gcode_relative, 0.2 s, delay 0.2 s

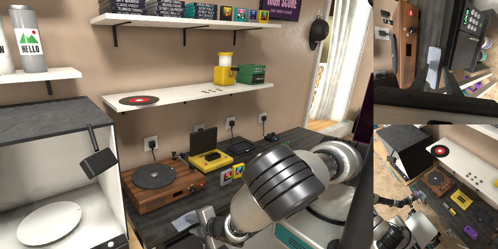R 370 259 785, 82 0 -57, -57 0 -82, 42. Camera -191 645 1451, 78 -52 -34, -55 -83 -1

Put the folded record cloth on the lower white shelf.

G91 G1 X-2.0 Y0.1 Z2.5 A0.0 B0.0 C0.0 S17.1
